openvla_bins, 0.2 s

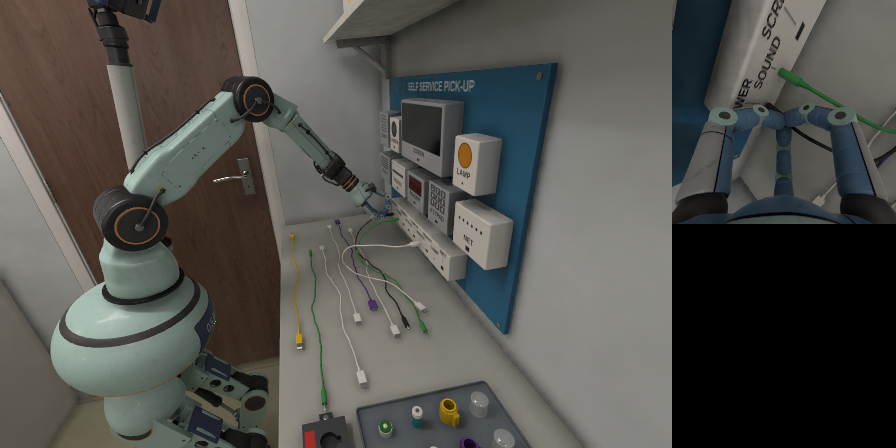R 170 -30 1056, 74 65 18, -67 70 24, 1, tips 0 -7 130, 8 3 133, -9 5 132. Base. Camera 539, -9 -90 -42

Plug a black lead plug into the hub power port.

131 128 128 128 128 128 0 128 129 127 128 128 128 129 127 127 128 128 128
